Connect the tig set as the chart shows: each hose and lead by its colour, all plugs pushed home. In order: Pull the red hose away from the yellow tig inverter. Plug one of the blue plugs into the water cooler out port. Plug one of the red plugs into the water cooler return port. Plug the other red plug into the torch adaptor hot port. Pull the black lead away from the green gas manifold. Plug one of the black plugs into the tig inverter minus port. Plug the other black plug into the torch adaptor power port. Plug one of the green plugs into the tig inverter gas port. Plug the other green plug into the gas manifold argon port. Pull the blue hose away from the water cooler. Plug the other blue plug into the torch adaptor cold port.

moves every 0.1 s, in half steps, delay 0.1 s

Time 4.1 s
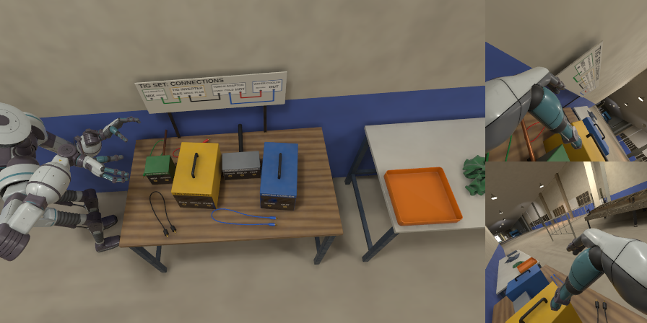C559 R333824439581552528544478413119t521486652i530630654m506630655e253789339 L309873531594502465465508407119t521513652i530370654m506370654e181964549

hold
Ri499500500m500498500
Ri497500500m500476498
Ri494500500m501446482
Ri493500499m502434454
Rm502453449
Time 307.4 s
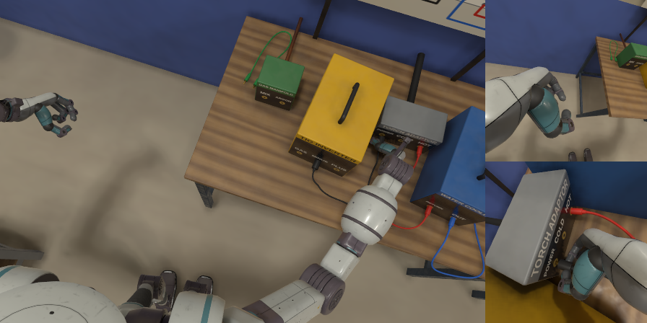C574 R641836364466561571581557490009t525536633i527577635m509555578e571795232 L378780353556574464495459409013t524465633i526418635m509445593e295777257

R504500511t502511496i502488494
Rt502514495i502486493
R499498506t501516494i503484493
Rt501518493i503483492
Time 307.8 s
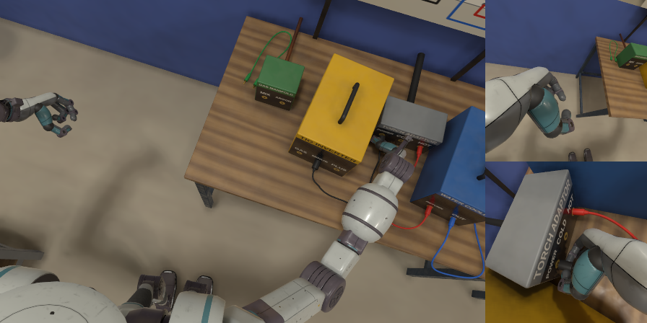C574 R641836365466561571581557489008t525537633i527576634m509555578e571794234 L378780353556574464495459409013t524465633i526418635m509445593e295777257

Rt501520491i503481490
Ri504480490
R499498504
R499498506
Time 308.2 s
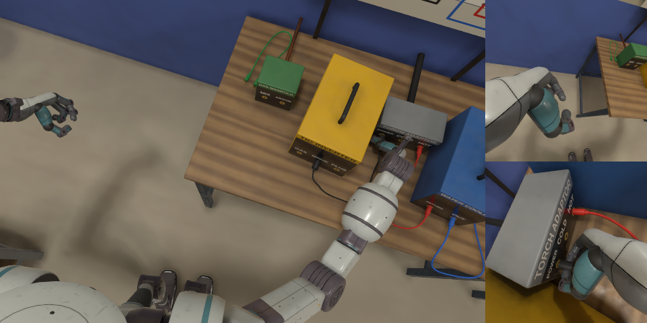C574 R641837365466562571581557489007t525538633i529577635m509555578e571794235 L378780353556574464495459409013t524465633i526418635m509445593e295777257

R500492512
R501492515e507490507
R503492517502496498500
R504492519
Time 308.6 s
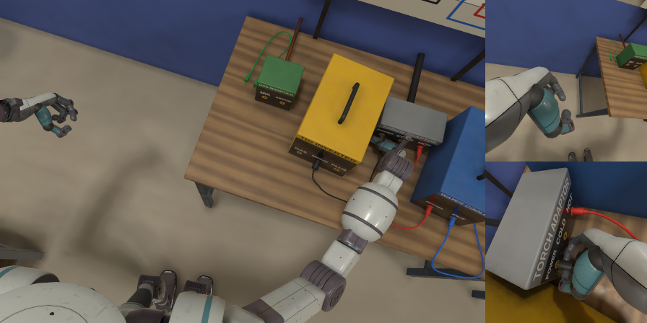C574 R641837365466562571581558488008t524538632i534577636m509555578e571793235 L378780353556574464495459409013t524465633i526418635m509445593e295777257

R504494519
R504494521
R504494521
R500502502500500500500 L501502504
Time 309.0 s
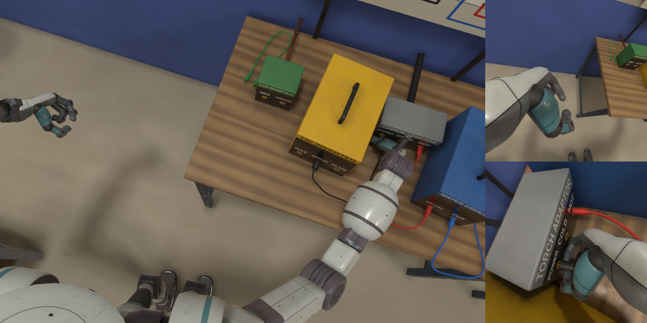C574 R642837366467562571581558487007t521538631i534577637m509555578e572793236 L377780353556574464495459409013t524465633i526418635m509445593e295777257

hold
hold
hold
L500500500
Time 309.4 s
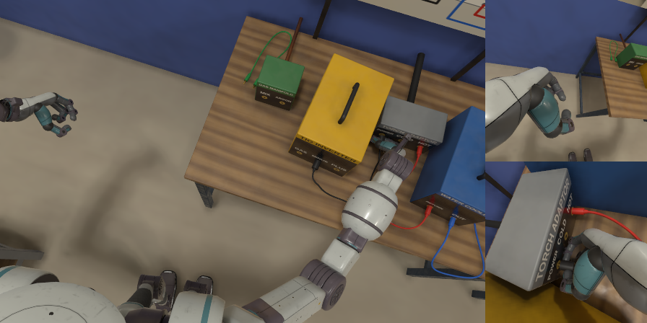C574 R642837366468562571580558486007t522539631i535577637m509555578e571793236 L377780353556574464495459409013t524465633i526418635m509445593e295777257

hold
R499502506500502500500
R495502507500514500500
R493502507500520498500
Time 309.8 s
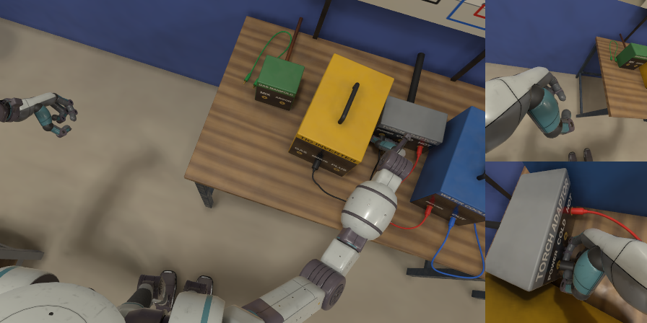C574 R642837366469562572580558484007t521539631i535577637m509555578e571793236 L377780353556574464495459409013t524465633i526418635m509445593e295777257

hold
hold
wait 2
R498500508
R500500510
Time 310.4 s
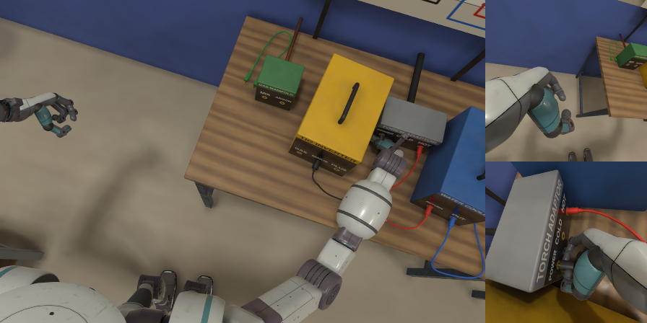C574 R641837366476562574579558477006t521539631i535577637m509556578e569795236 L378780353556574464495459409013t524465633i526418635m509445593e295777257

R501500515
R503500517
R502500519
R504500521
